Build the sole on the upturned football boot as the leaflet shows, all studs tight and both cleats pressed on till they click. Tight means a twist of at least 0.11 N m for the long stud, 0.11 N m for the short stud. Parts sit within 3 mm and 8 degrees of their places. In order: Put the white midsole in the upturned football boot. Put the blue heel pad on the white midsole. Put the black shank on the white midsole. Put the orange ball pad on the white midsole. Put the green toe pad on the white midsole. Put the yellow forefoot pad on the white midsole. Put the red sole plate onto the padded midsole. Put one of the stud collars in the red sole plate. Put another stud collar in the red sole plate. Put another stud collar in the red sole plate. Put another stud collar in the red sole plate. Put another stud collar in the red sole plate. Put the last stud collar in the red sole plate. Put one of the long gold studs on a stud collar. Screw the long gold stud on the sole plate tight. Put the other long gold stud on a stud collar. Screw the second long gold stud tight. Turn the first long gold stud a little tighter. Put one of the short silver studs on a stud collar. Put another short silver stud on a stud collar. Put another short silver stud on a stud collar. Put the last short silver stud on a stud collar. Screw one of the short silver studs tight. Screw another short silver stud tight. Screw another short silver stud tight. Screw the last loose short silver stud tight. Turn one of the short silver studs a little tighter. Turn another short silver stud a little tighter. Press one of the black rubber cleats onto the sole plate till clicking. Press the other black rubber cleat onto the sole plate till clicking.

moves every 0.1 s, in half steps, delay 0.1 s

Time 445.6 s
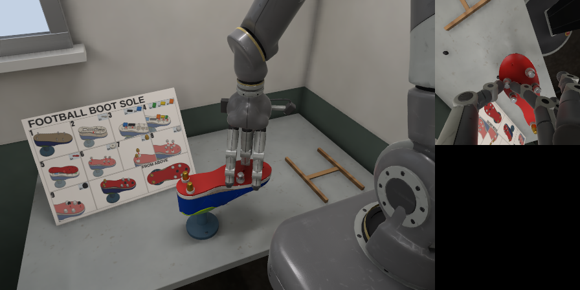C537 R519617395500600500479500402010t500481675i530605671m500515677r470604671e555472343

R499500501500604500500i500504498r500505498
R500500500500606500500i500502498r500503498
R500502500500606500500i500502498r500501499
R500502503500606500500
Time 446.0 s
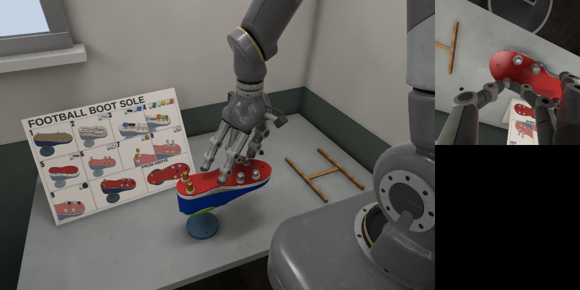C537 R519617395500600500424500435010t500481675i530608669m500515678r470609669e552472341

R501502501500606500500
R501502501500606500500
R501502501500606500500
R501502501499606501500
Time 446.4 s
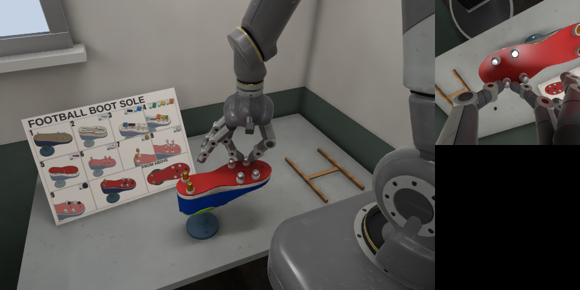C537 R519617395500600500402500521010t500482675i530610668m500515677r470610668e549472339

R501502501499606501500
R503502500500606500500
R503502500500604500500e478502488
R501502499500606500500
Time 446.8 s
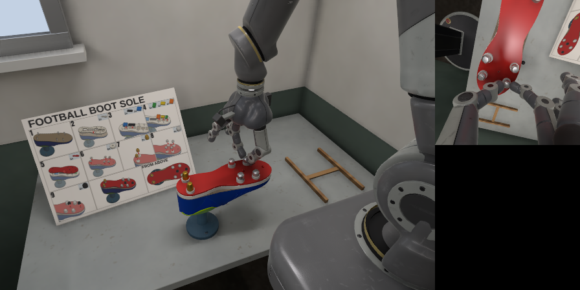C537 R519617395499600500449500586009t500482675i530610668m500514677r470610668e546472338

R501500499499606499500
R501502499500606500500
R500502500500606500500
R501502499500604500500
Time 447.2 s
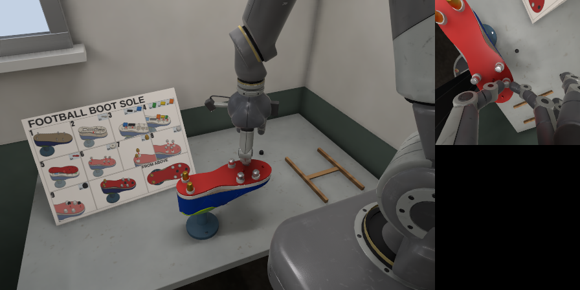C537 R519617395500600500517500598009t500482675i530610668m500514677r470610668e542472335

R500504500500604500500
R500502500500606500500
R500502500500606500500
R500504500500604500500
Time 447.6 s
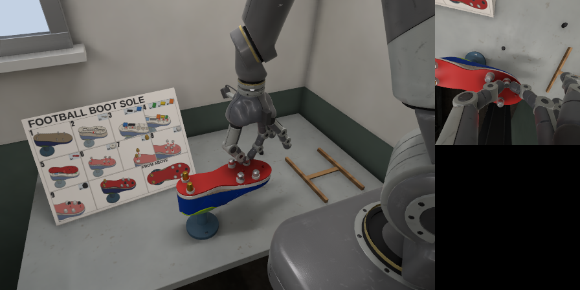C537 R519617395499600500589500546009t500481675i530610668m500513677r470610668e537473333

R500504497499606499500
R500504497499606499500
R499504499501606499500
R497504497500606500500e454514479
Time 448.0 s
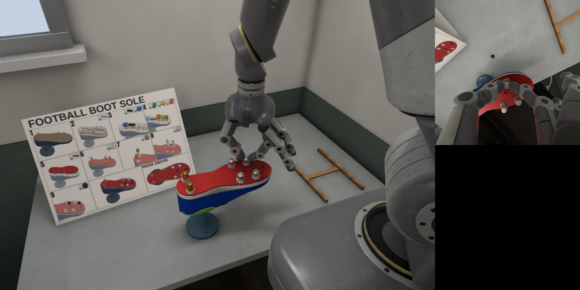C537 R519617395500600500597500477008t500482675i530610668m500513677r470610668e532474330

R496504496500606500500
R496504498499598499500
R497504500500560500500
R499504501500520500500
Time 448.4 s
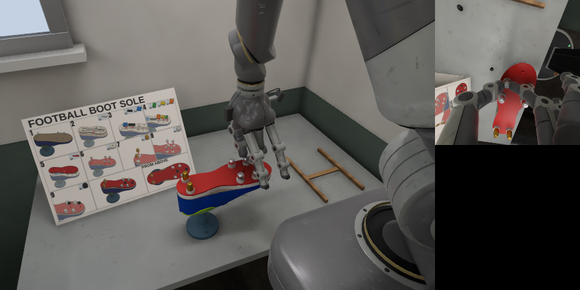C537 R519617395500600500543500410008t500482675i530610668m500513677r470610668e522478325

hold
hold
R500500500500500500500
hold
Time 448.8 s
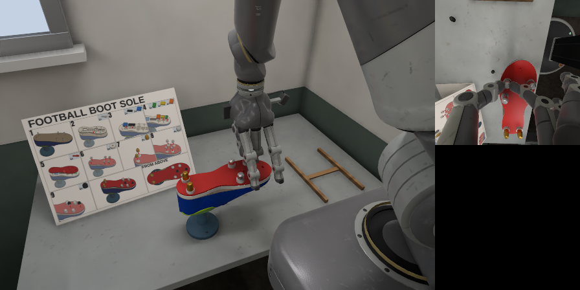C537 R519617395500600500534500406008t500482675i530610668m500514677r470610668e521478325

Rr500501500
R499502501t500503499
R500500500500500500500
hold
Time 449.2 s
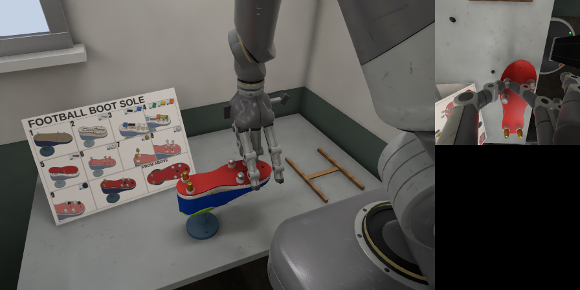C537 R519617395500600500534500406007t500483675i530610668m500513677r470611668e521478324

Rr500501499
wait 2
Rt500501500m500498500
Rt500499500m500501500r500499501
Rt500498500m500502500
Rt500498500m500502500
Rt500498500
Rm500501500
R500492500500496500500
R499478499500490500500t500501500
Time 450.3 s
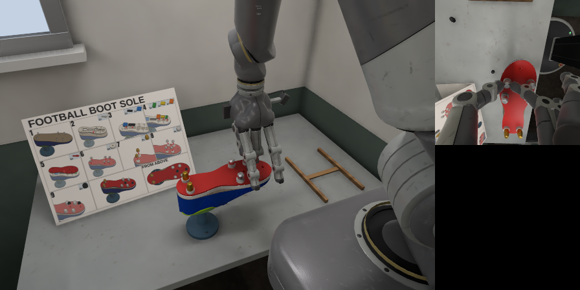C537 R519617395500600500534500406012t500480675i530610668m500515677r470611668e521478324

R497476497500462500500t500500501i500505497m500502500r500505496
R496486498500424500500t500499501i500510493m500503501r500509493
R494494500500402500500i500511492r500511491
R493496501500398500500i500509493r500509493
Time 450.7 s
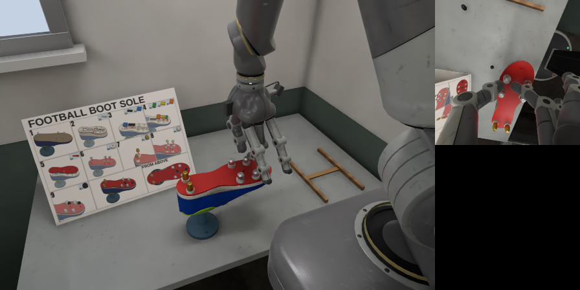C537 R519613394500600500553500415013t500480675i530612666m500516677r470613667e527475324

R490498498500398500500t500499500i500506495m500502500r500506495
R492500497500396500500
R493500498500396500500t500499500m500501500
R493500498500398500500i500501499r500502498
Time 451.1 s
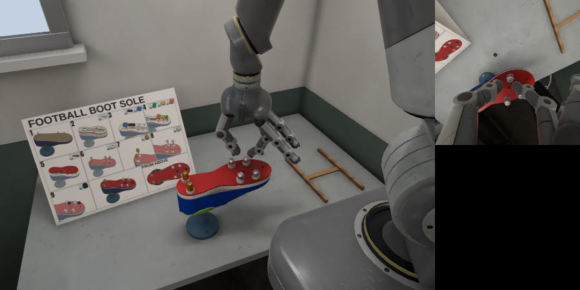C537 R517612394500600501599500488017t500479676i530624658m500519678r470623658e534473327

R490498498500398500500
R490500498500396500500
R492500500499396501500
R492500500499398501500
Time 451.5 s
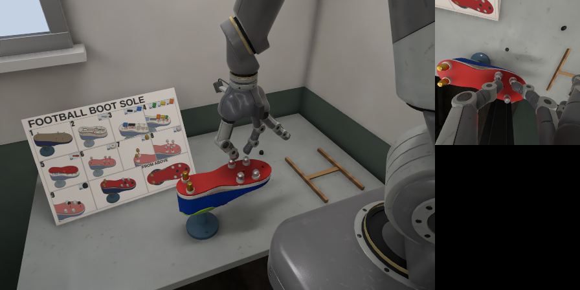C537 R515612394500600501578499563018t500479676i530624657m500519678r470622659e539472329

R492500497500398500500
R492500497500396500500
R492500497500398500500
R493500498500398500500
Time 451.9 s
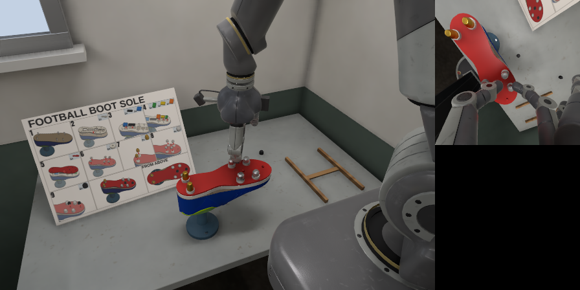C537 R513612393500600500519500598018t500479676i530624657m500519678r470622659e542471332

R493500498500396500500
R493500498500396500500
R492500500500398500500
R490502498500398500500
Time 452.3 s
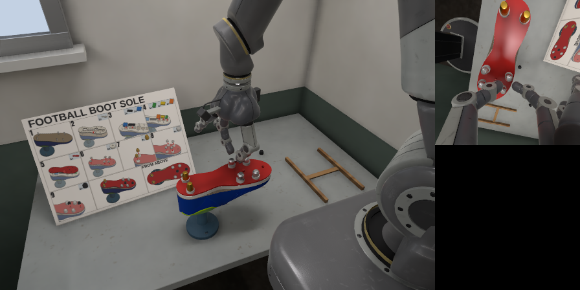C537 R511612393500600500443500582018t500479676i530624657m500519678r470622659e544471334

R493506498500404500500
R494510500499414499500
R497516500499440499500e491506511
R499520499500476500500
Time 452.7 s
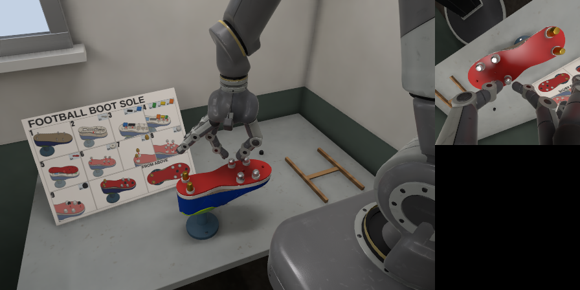C537 R509614392500600500401500513018t500479676i530624657m500519678r470622659e546472336

R499514499
hold
hold
hold
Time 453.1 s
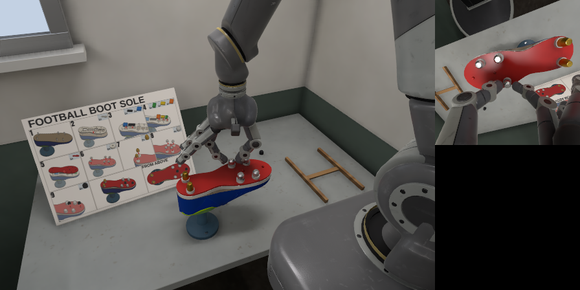C537 R509616392500600500400500502018t500479676i530624657m500519678r470622659e544473338

Rt500505500m500495500
hold
Rt500505500m500495500
Rt500501500m500498500
Rt500504498i500498502m500493497r500501499
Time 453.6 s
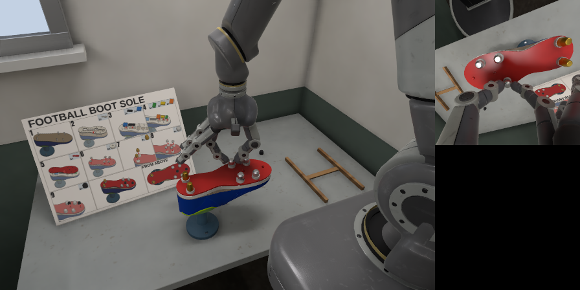C537 R509616392500600500400500502012t500482676i530624657m500517679r470622659e544473338

Rt500507497i500494505m500487495r500498502
Rt500509496i500493506m500484493r500493505
Ri500492506m500485494r500491507
R501500499500506500500t500509497i500492506m500485494r500492506
R501502499500520500500i500492506r500496503
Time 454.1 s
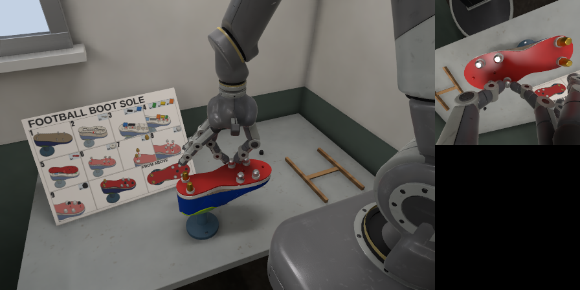C537 R509616392500600500400500502010t500483675i530618662m500516678r470613667e544473338

R501502499500538500500i500492505
R501500499500568500500i500492505
R503500500500596500500i500492505r500499500
R501502501500606500500i500492505
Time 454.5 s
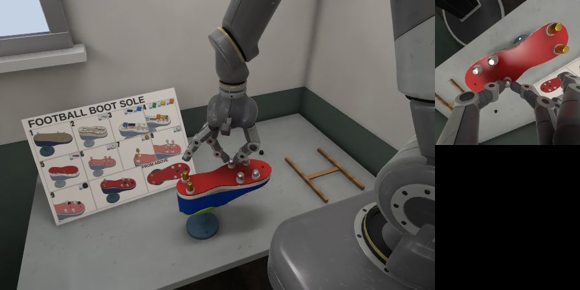C537 R509616392500600500406500533009t500483675i530608669m500516678r470609670e543473337

R501502501500606500500i500492505
R501502501500606500500t500507497i500494503m500487495r500496502
R501502501500606500500t500506498m500489496r500495503
R500502503501606501500t500504499i500502498m500493498r500497501
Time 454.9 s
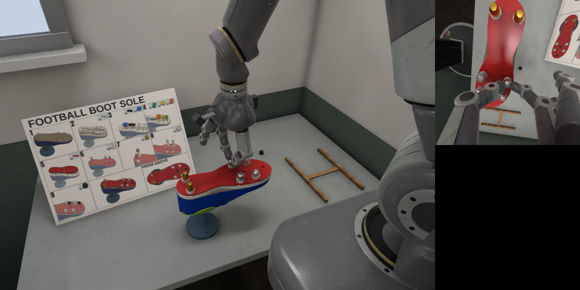C537 R510616392500600500450500587009t500483676i530600674m500515678r470607670e539473335

R500502503501606501500i500507496r500501499e475502485
R501502501500608500500i500509495m500494498r500504497
R500502503500606500500i500508496r500505497
R501502504501606499500t500506498i500506497r500505497
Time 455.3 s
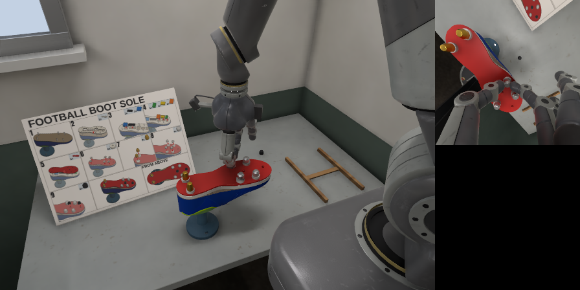C537 R510616392499600500529500596010t500482676i530602673m500515678r470604672e535473332

R503502503501606499500
R500502503501606499500i500502499m500495498
R501502504500606500500
R503502503500606500500
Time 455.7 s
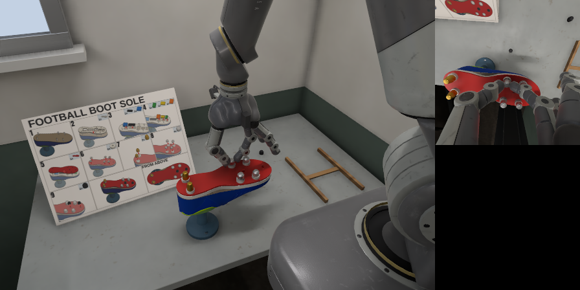C537 R509616392500600500594500534010t500481676i530610669m500514678r470609669e530475328

R503502503501606499500
R503502503501608499500
R503502503501608499500e450522472
R503502503501606499500
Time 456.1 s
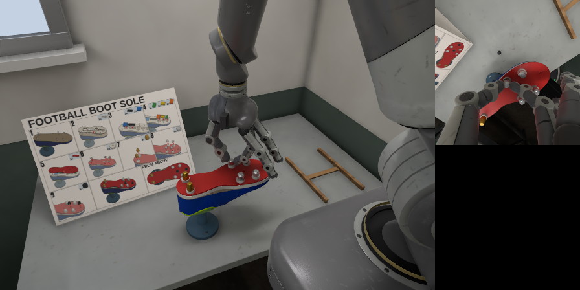C537 R509616392500600500593500464010t500482676i530610668m500515678r470609668e522477324

R503502503501596499500
R504502502500556500500
hold
hold
